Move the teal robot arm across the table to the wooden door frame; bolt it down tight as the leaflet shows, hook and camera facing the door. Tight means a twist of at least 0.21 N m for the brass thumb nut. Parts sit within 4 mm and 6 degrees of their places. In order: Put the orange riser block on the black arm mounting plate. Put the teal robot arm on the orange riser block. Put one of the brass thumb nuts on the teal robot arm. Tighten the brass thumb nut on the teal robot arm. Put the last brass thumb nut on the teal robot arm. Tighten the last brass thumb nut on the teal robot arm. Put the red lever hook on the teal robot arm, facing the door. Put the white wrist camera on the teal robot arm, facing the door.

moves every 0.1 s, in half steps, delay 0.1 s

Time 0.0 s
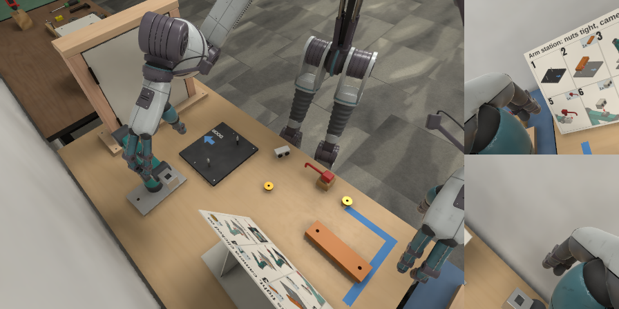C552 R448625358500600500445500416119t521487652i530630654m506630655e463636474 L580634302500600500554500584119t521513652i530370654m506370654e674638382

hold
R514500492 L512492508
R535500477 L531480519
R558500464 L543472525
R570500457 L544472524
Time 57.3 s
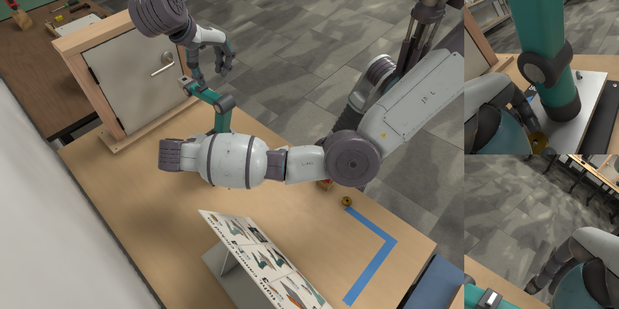C552 R477612411500600500573500568046t521525653i529591655m506591655e478535494 L465694397520598504501504400013t534466633i526420635m509445579e558629348

L509462480501496502500t492512500i498486500m500500507
L521446455501488504500t493509501i499491501m500500508
L540450425501478507500t496502500i499497500m500500507
L552466405499474508500m500500506
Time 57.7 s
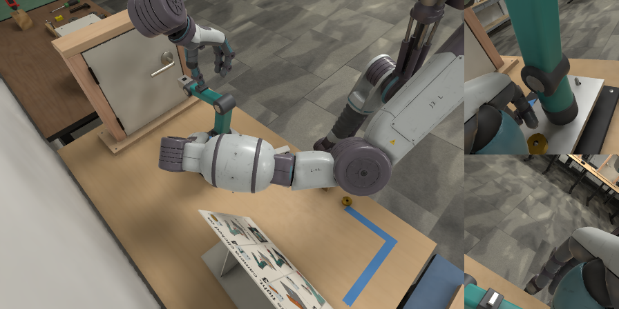C552 R476612411500600500573500568046t521525653i529591655m506591655e478535495 L468686391518598505506504400031t525477634i525407635m509446588e562630342

L556474394499470508500i500501500
L553476394500470510500
L553480394499470511500
L555482395497470510500
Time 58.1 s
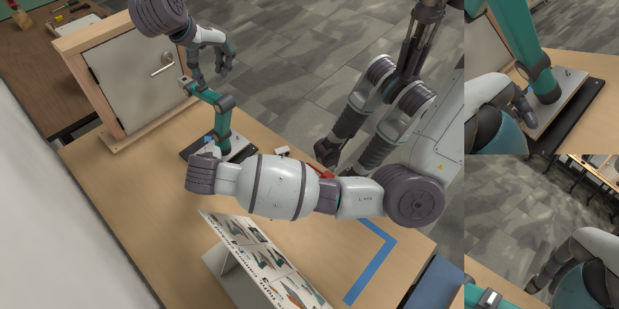C552 R477612411500600500573500568046t521525653i529591655m506591655e478535494 L478680370509599507526504404029t524476633i525408635m509445592e583634325

L557482398497470510500
L557482401496470508500
L556482400495472509500
L554480398495472509500
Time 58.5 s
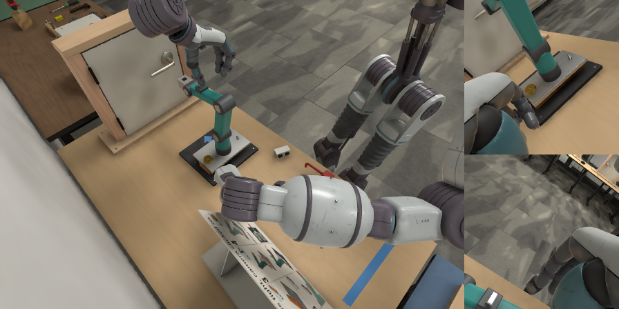C552 R477612411500600500573500568046t521525653i529591655m506591655e478536495 L489677350501600505546504411029t524476633i525408635m509445592e605634312

L557482398495470509500
L567488411495468509500
L587496439492466509500
L603508475490464510500
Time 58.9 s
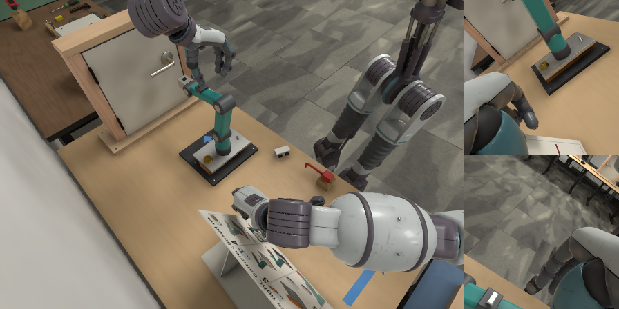C552 R477612411500600500573500568046t521525653i529591655m506592655e478536495 L502673330494600501564505423029t524476633i525408635m509445592e626630303

L607518509492468509500
L606524533491472507500e635490513
L602526544492472506500e625494526
L599526547492472506500e620492529
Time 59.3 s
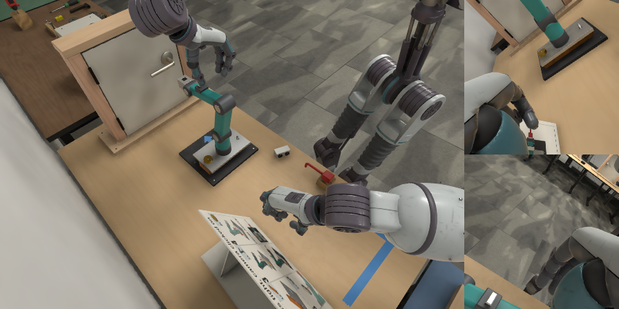C552 R477612411500600500573500568046t521525653i529591655m506591655e478536495 L523677332489599492579504439029t524476633i525408635m509445592e656627302

L597528545491472505500e613488533
L599530544491474505500e612498551
L600528546489474506500
L604530547490472503500
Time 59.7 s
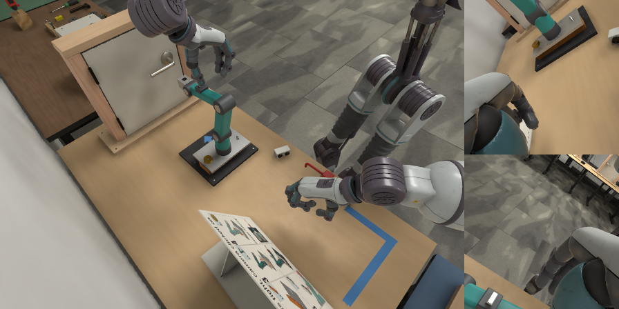C552 R477612411500600500573500568046t521525653i529591655m506591655e478535495 L543682341487598484589505455029t524476633i525408635m509445592e679625309

L604528547490472503500
L602530544488472502500
L598530542488472502500e610516661
L591528537488474502500e598508665
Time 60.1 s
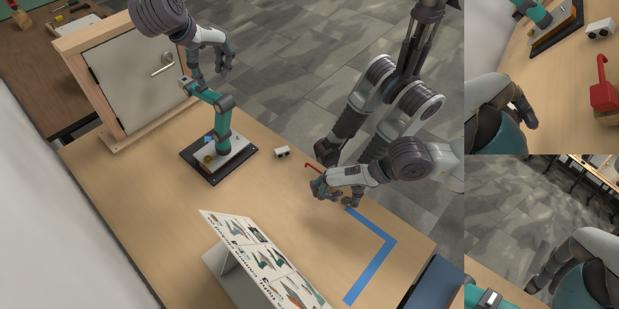C552 R477612411500600500573500568046t521525653i529591655m506591655e478536495 L564688349488596475596505474029t524476633i525408635m509445592e704628332

L573522531490478500500e574498635
L551518523492486499500e550494595
L523508510494492499500
hold
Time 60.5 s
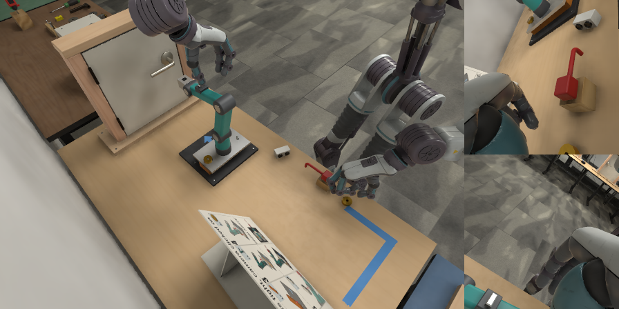C552 R477612411500600500573500568046t521525653i529591655m506591655e478535495 L577691354491595469599505486029t524476633i525408635m509445592e720628358

L500502500
hold
hold
hold
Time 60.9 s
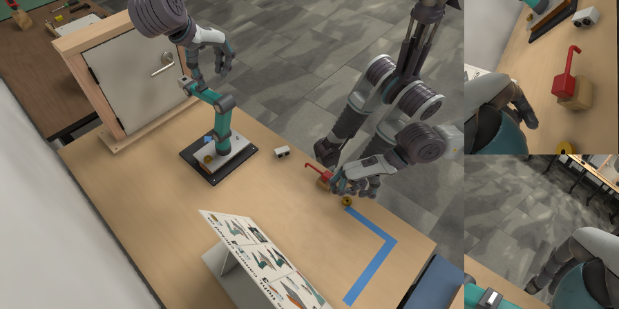C552 R477612411500600500573500568046t521525653i529591655m506591655e478535494 L578692355492594468599504487029t524476633i525408635m509445592e721628361

hold
L498502501
hold
hold
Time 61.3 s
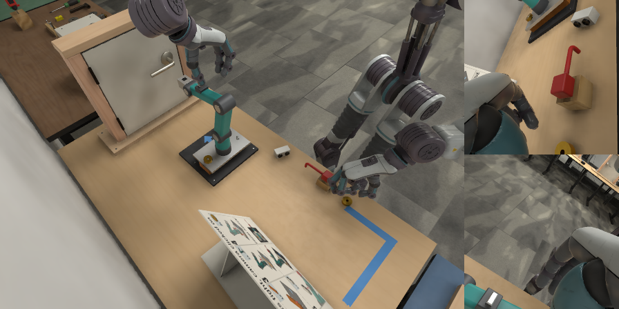C552 R477612411500600500573500568046t521525653i529591655m506591655e478536494 L578692355492594468599504487029t524476633i525408635m509445592e721628362

hold
L503526500
L503550500
L506562501
L504552499501502502500
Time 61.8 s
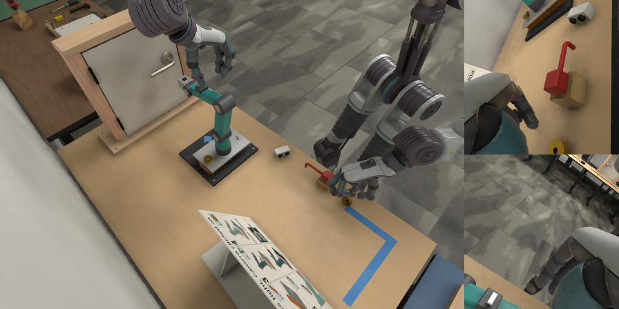C552 R477612411500600500573500568046t521525653i529591655m506591655e478536494 L578697355492594468599504487029t524476633i525408635m509445592e720629363

L504532499
L502514499
L500502500
hold
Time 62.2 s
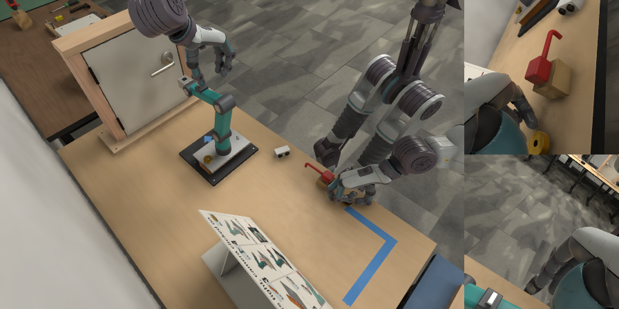C552 R477612411500600500573500568046t521525653i529591655m506591655e478536494 L579704355491595469599505486029t524476633i525408635m509445592e720629364

hold
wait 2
L500500497
hold
hold
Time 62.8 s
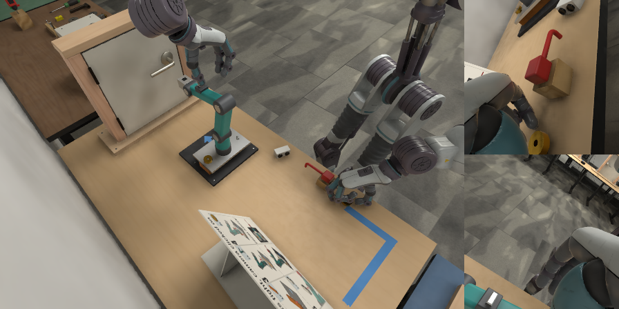C552 R477612411500600500573500568046t521525653i529591655m506591655e478536494 L579704355491595469599505486029t524476633i525408635m509445592e720629364

hold
L500502500t500498500i500503500
L500504500t500496500i501505500
Lt500495500
Lt500496500i501505500
Lt500497500i500504500
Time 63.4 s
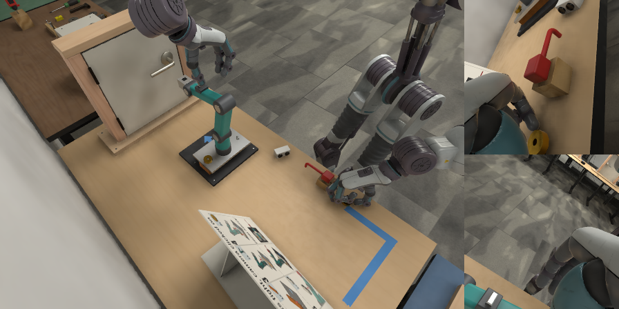C552 R477612411500600500573500568046t521525653i529591655m506591655e478536494 L579704355491595469599505486023t524472633i525412635m509445592e720629364

Lt500498500i500504500
Lt500498500i500504500
Lt500497500i501504500
Lt500497500i501504500
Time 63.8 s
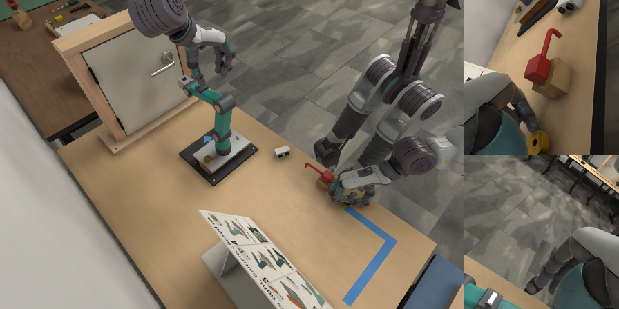C552 R477612411500600500573500568046t521525653i529591655m506591655e478536494 L579704355491595469599505486018t524469633i526417635m509445592e720629364

Lt500501500i500501500
L500498500t500498499i500502499m500500499
L502492499t500495498i500505498m500501496
L502472499t501493497i501506497
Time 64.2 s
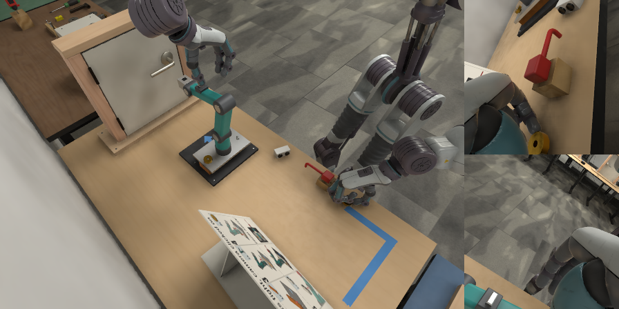C552 R477612411500600500573500568046t521525653i529591655m506591655e478536494 L579704355491595469599505486016t524468633i526419635m509445592e720629364

L502454499t500494498m500500496
L500448500t500493498i501508497m500500496
L501456502m500500496
L500474503m500500496
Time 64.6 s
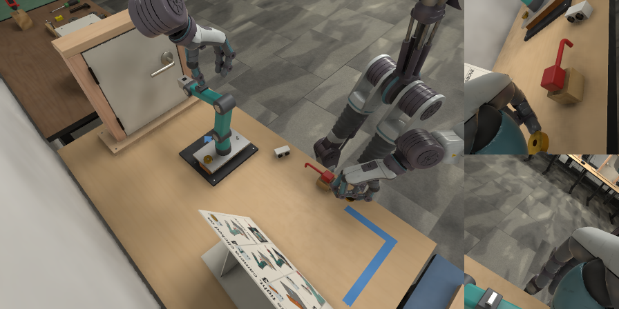C552 R477612411500600500573500568046t521525653i529591655m506591655e478535494 L579696355491595469599505486013t524466633i526420635m509446586e721627361

Lm500500496
hold
Lm500500497
L496498501
L473484508496500501500m500499498
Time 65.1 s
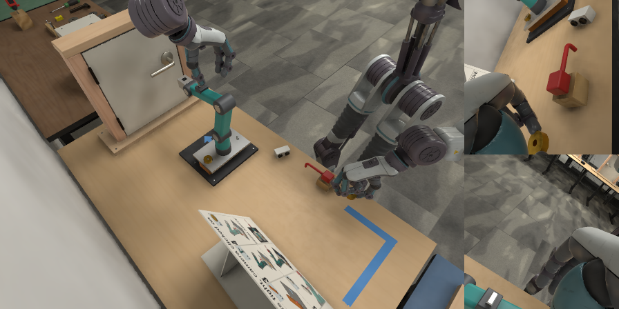C552 R477612411500600500573500568046t521525653i529591655m506591655e478536494 L579693355491595469599505486013t524466633i526420635m509446581e722627361

L447468520494502502500
L419456534491504502500
L407452543491508502500
L404456553494516499500
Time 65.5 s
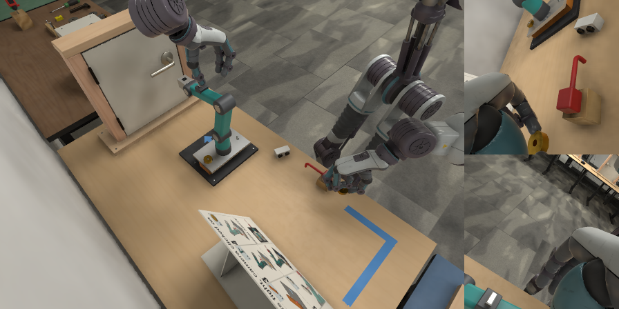C552 R477612411500600500573500568046t521525653i529591655m506591655e478535494 L570688358490593465599505485013t524466633i526420635m509445579e714635363

L412464560496522498500
L418470568499530496500
L425476575501534494500
L427484581502540493500
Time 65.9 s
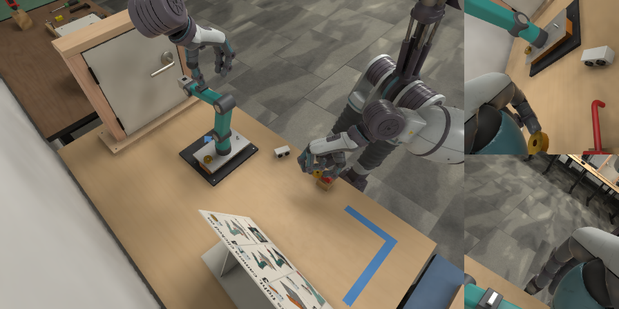C552 R477612411500600500573500568046t521525653i529591655m506591655e478536494 L551680370486592463596503471013t524466633i526420635m509445579e692650360

L432496588505544491500
L433500589504546489500e377530465
L433502589503546488500e372528477
L430502592503546488500e368526488
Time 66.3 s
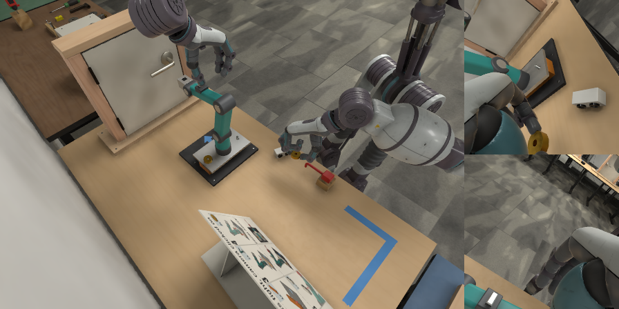C552 R477612411500600500573500568046t521525653i529591655m506591655e478535494 L536679388481593468583498444013t524466633i526420635m509445579e669657352

L429504590504542489500
L425506585505532491500
L420506576505520493500
L410504567507502499500
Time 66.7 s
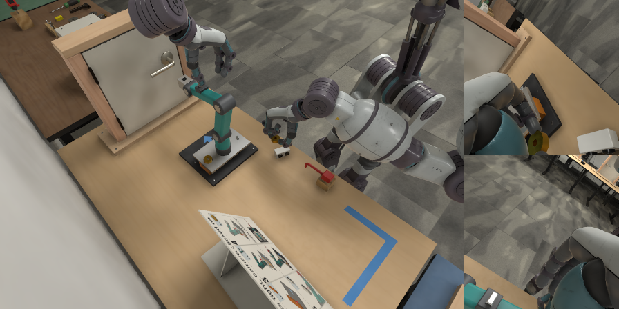C552 R477612411500600500573500568046t521525653i529591655m506591655e478535494 L522679406480594474564493423013t524466633i526420635m509445579e642662352

L406506555508484504500
L406508539509466511500e448516570
L412512524508456514500e455506536
L430522515506460513500e465498507
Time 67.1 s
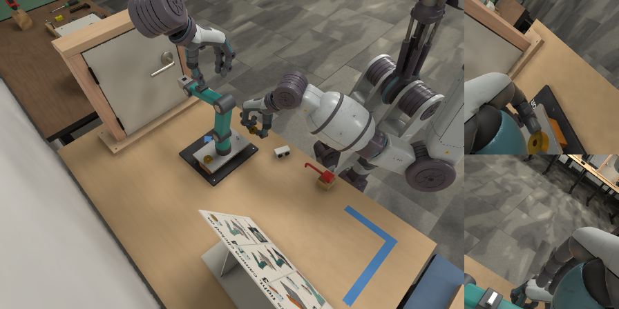C552 R477612411500600500573500568046t521525653i529591655m506591655e478535494 L503681417481595476570497429013t524466633i526420635m509445579e625665364

L447526507504470512500e475494494
L473522504503482508500e493496495
hold
hold
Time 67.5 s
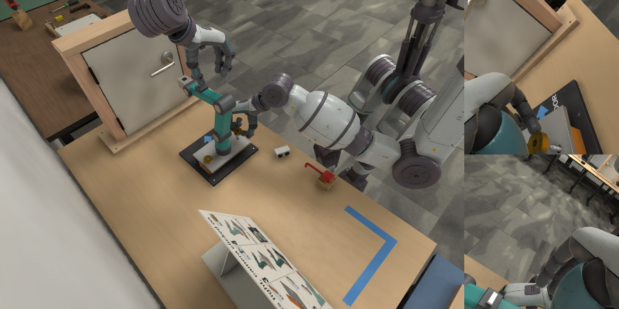C552 R477612411500600500573500568046t521525653i529591655m506591655e478536494 L491685420480595475584503446013t524466633i526420635m509445579e618664365

hold
hold
hold
L497508500498500501500e498498488
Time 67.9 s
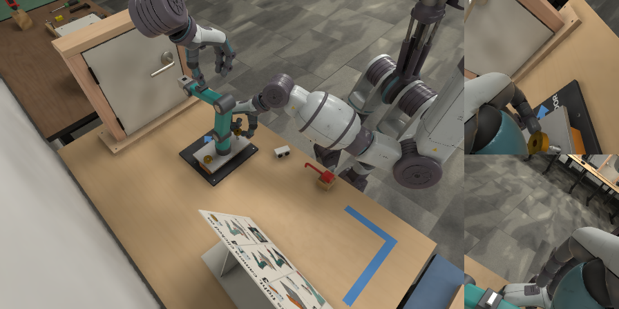C552 R477612411500600500573500568046t521525653i529591655m506591655e478535494 L492685420479595475584504446013t524466633i526420635m509445579e619664365

L497514500e494496479
L497512500
L499506498
hold
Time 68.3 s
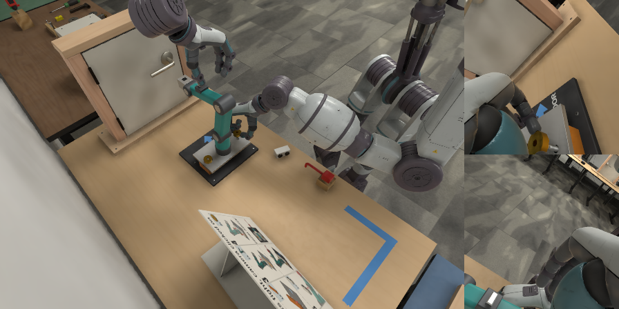C552 R477612411500600500573500568046t521525653i529591655m506592655e478536494 L491687419479594474584504446013t524466633i526420635m509445579e618664362

hold
L500508500
L500516500
L500522500
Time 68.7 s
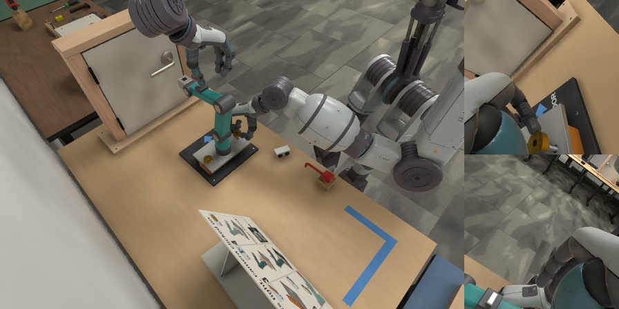C552 R477612411500600500573500568046t521525653i529591655m506591655e478536494 L491688419479594474584504446013t524466633i526420635m509445579e618664362

L500520500503502500500
L500514500
hold
hold
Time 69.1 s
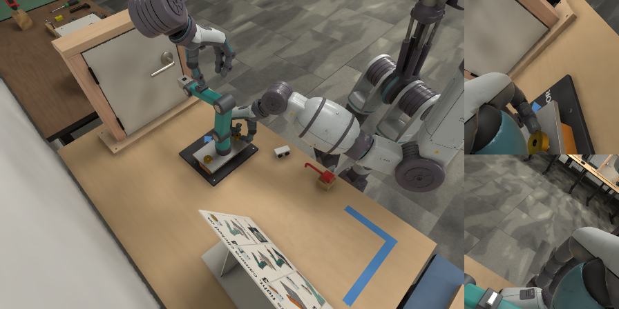C552 R477612411500600500573500568046t521525653i529591655m506591655e478536494 L491692420479595475584505446013t524465633i526420635m509445579e619664362

hold
Lt501497499i501504499
L499500498t501500500i500501500
Lt500501500i500499500
hold
L498498501t500501500i500499500
L500494500t500502500
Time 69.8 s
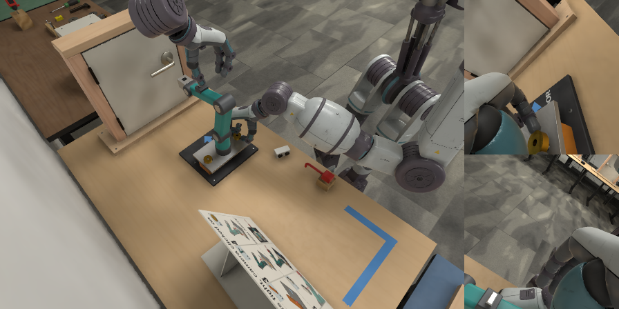C552 R477612411500600500573500568046t521525653i529591655m506591655e478536494 L491691420479595476584505446015t525467633i526418635m509445579e619664362

L500488497499498498500t500506502i499495500m500500501
L502484496t499509501i498490499m500501506
L505482493499500498500t499510504i498486503m500500507
L507484489t497510509i497489509m500500508
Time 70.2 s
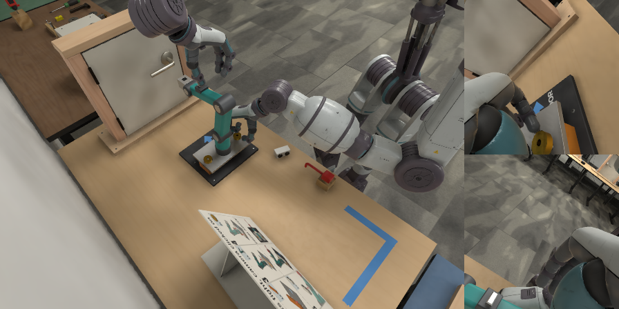C552 R477612411500600500573500568046t521525653i529591655m506591655e478536494 L491689419479595475584504446023t524472634i525413635m509445581e619664362

L509484485498500497500t496509514i497491514m500500507
L509486483t498509514i498493515m500500506
L511492481496500495500t502508510i499495510
L511498481i500496505
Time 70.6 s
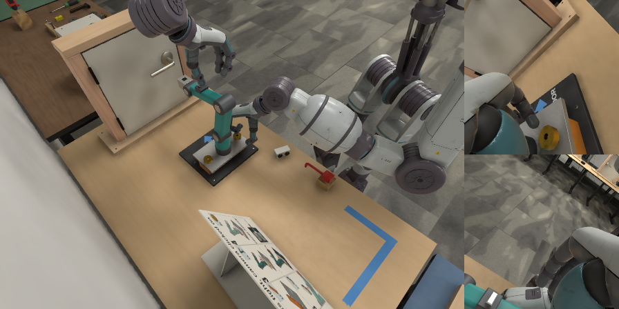C552 R477612411500600500573500568046t521525653i529591655m506591655e478536494 L493686416481595474584502446044t521485648i521397650m509446591e619663360

hold
hold
L500500500
Lt498500500
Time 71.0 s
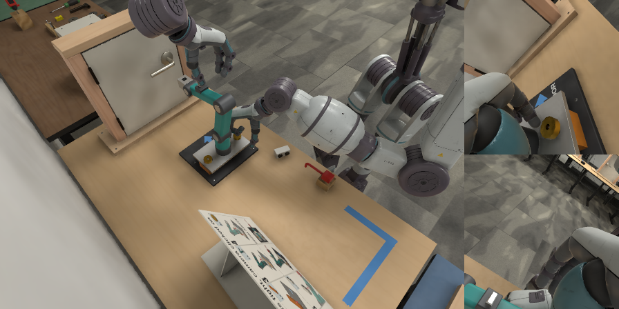C552 R477612411500600500573500568046t521525653i529591655m506591655e478536494 L494686414482594473584501446050t524490654i521393655m509445592e619663358

L503502500
L506506501
L512510503
L521510514
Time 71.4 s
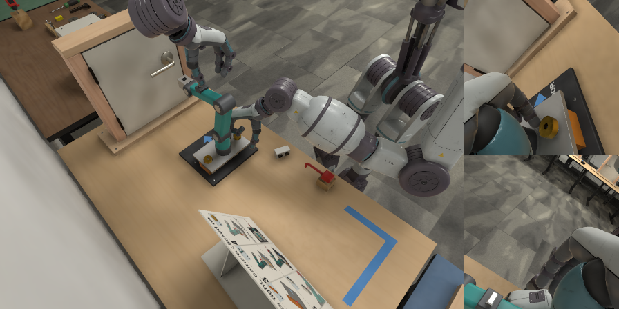C552 R477612411500600500573500568046t521525653i529591655m506591655e478536494 L495687414482594473584500446050t522490654i521393655m509445593e620663358

L527506524
L530500525i500501500
L533500519
L536500507i502508500
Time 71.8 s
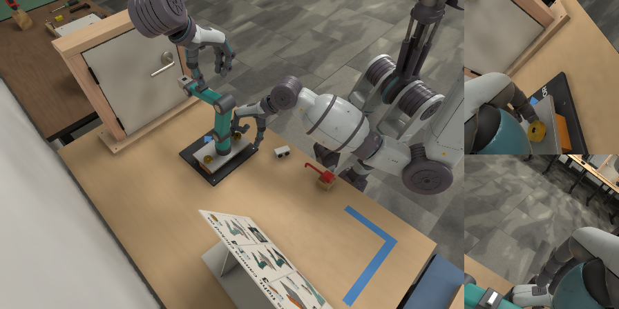C552 R476612411500600500573500568046t521525653i529591655m506591655e478536494 L500688418482594473584501446054t522490654i520387654m509445593e624664360

L535500493499500498500i502510500
L528500478i501512500
L518502468i499512500
L506502459i498512501
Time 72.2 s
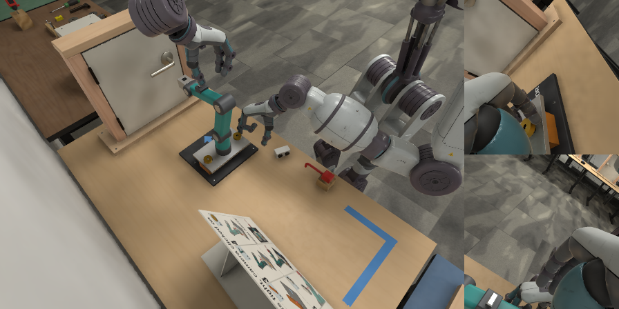C552 R477612412500600500573500568046t521525653i529591655m506591655e478536495 L506688418482595473584500445053t522490654i525389654m509445593e629664359

L492500455i498510500
L479500463i497503500
L469500476i498497500
L465500497i498494500
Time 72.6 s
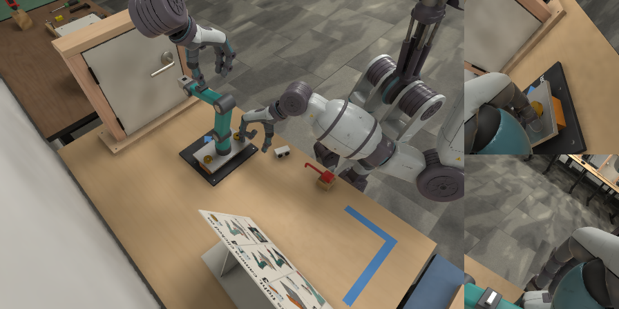C552 R477612411500600500573500568046t521525653i529591655m506591655e478535494 L505688410482595473584500446046t522490654i522403655m509445593e630663354

L466500512i499490500
L473502527i500487500
L483504537i500484500
L496504544i500486499
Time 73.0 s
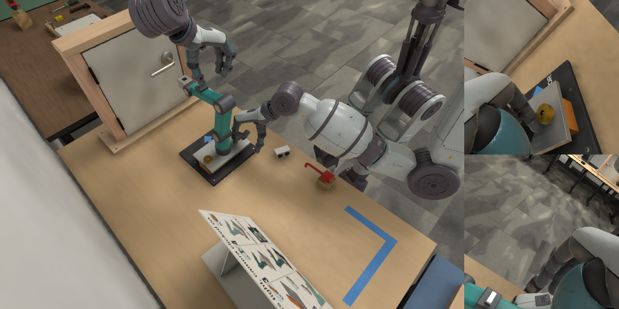C552 R477612411500600500573500568046t521525653i529591655m506591655e478535494 L498688411482594472585500447048t522490654i520398655m509445593e624663356

L511502545i502493499
L522498531i502499500
L529496518i502503501
L532500502i500506501
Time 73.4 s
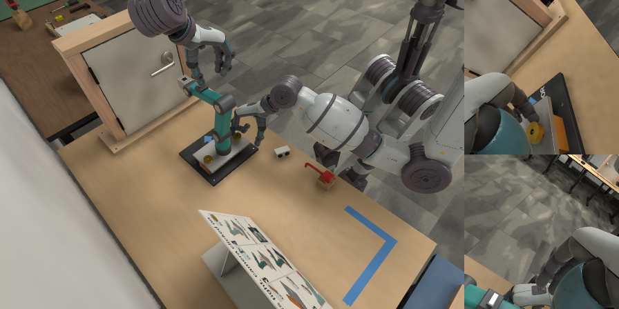C552 R477612412500600500573500568046t521525653i529591655m506591655e478536495 L500688419483594472584500446054t522490654i521386654m509445593e623664361

L531502491i500509501
L525502480i499510501
L518502468i499512501
L506502457i498513500
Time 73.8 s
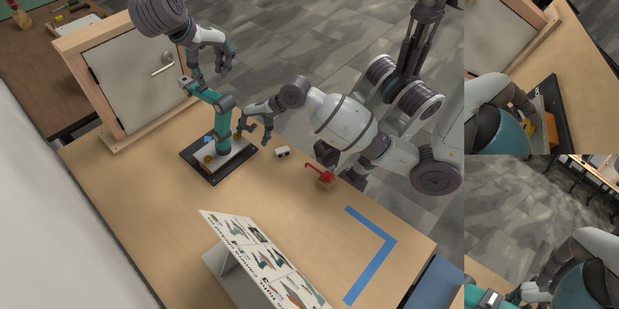C552 R477612412500600500573500568046t521525653i529591655m506591655e478536495 L506688418482595473584500445054t522490654i524386654m509445593e629664359

L494500451i497515500
L475500453i495512499
L466502473i497501500
L463504496i499495500
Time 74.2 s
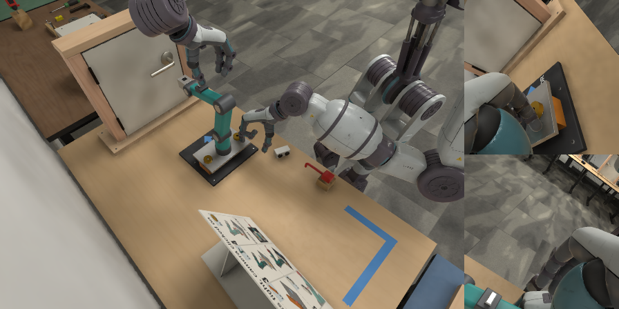C552 R477612411500600500573500568046t521525653i529591655m506591655e478535494 L505688410482595473584500446047t522490654i521401654m509445593e630662353

L467500513i500492500
L476500527i501490500
L486502537i501488500
L499502544i501489500
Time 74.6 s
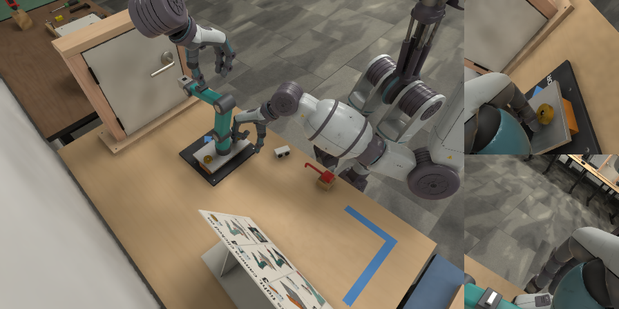C552 R477612411500600500573500568046t521525653i529591655m506592655e478535494 L498688411483594472585500447048t522490654i520397655m509445593e624663356

L512500544i502495500
L522498531i503501500
L529498520i502504501
L534500504i501506501
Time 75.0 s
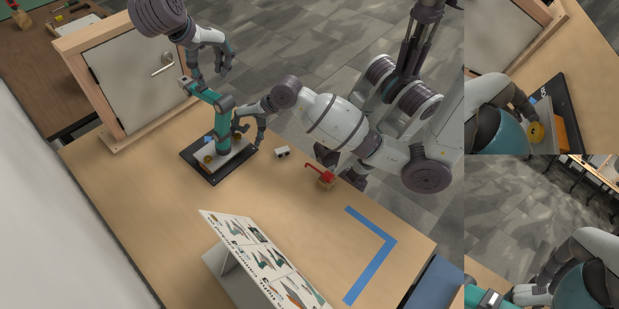C552 R476612412500600500573500568046t521525653i529591655m506591655e478536495 L500688419483594472585500447054t522490654i522387654m509445593e623664361

L532500492i500507501
L525500480i500510500
L518502468i499511500
L505502458i498512500
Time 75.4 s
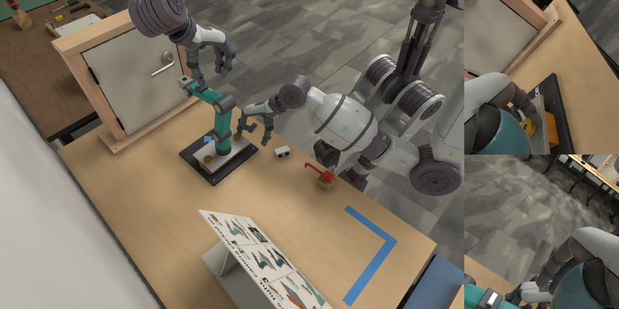C552 R477612411500600500573500568046t521525653i529591655m506591655e478536495 L506688418482595473584500445054t522490654i525386654m509445593e629664359

L491502453i496514500
L474502454i494511500
L465502469i496501500
L464502493i497496500
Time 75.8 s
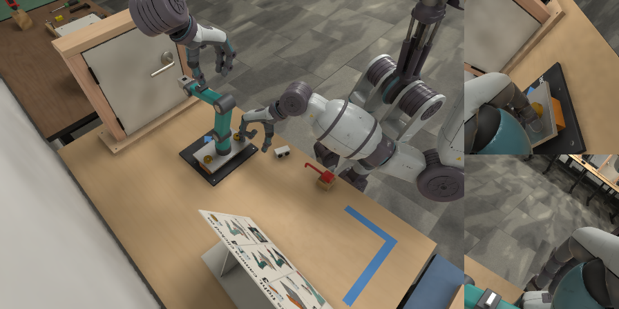C552 R477612411500600500573500568046t521525653i529591655m506591655e478535494 L505688410482595473584500445046t522490654i522403655m509445593e630662353

L464500513i499494500
L476498527i500492500
L486498534i500489500
L500500541i500489500
